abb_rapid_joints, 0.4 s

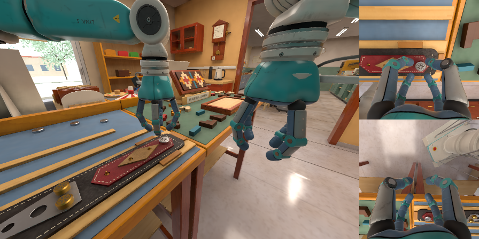R joints 77 37 -64 115 85 -97 -15, 367 -84 943, 0 0 -100, -27 96 0, 40, tips 0 -27 123, 27 0 123, 0 27 123, -27 0 123. L joints 81 43 -74 104 -93 87 90, 435 125 922, 0 1 -100, 97 24 0, 36, tips 0 26 123, 24 0 123, 0 -24 123, -24 0 123. Torso joints 430. Base. Camera 168 18 1059, 91 18 -38, 19 -98 0
T_ROB_R: MoveAbsJ [76.7,36.6,-63.9,114.7,84.7,-97.5,-14.6], vmax, fine, tool0;
T_ROB_R: g_MoveTo 40.3;
T_ROB_R: Set_thumb [0.0,-26.9,122.9];
T_ROB_R: Set_index [26.8,0.0,123.2];
T_ROB_R: Set_middle [0.0,26.8,123.3];
T_ROB_R: Set_ring [-26.7,0.0,122.8];
T_ROB_L: MoveAbsJ [81.2,43.5,-73.6,103.7,-92.5,87.1,90.1], vmax, fine, tool0;
T_ROB_L: g_MoveTo 35.7;
T_ROB_L: Set_thumb [0.0,25.5,123.5];
T_ROB_L: Set_index [23.7,0.0,123.4];
T_ROB_L: Set_middle [0.0,-23.6,123.3];
T_ROB_L: Set_ring [-24.3,0.0,122.9];
Set_torso [429.7];
Set_base [0.0,0.0,0.0];

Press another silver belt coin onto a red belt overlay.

T_ROB_R: g_MoveTo 40.5;
T_ROB_R: Set_thumb [0.0,-27.3,123.7];
T_ROB_R: Set_index [26.9,0.0,123.2];
T_ROB_R: Set_middle [0.0,27.7,123.3];
T_ROB_R: Set_ring [-26.8,0.0,122.7];
T_ROB_L: MoveAbsJ [78.0,53.4,-72.4,100.7,-91.5,86.2,76.9], vmax, fine, tool0;
T_ROB_L: g_MoveTo 49.4;
T_ROB_L: Set_thumb [0.0,31.3,122.9];
T_ROB_L: Set_index [31.8,0.0,122.9];
T_ROB_L: Set_middle [0.0,-31.8,122.9];
T_ROB_L: Set_ring [-31.4,0.0,122.3];
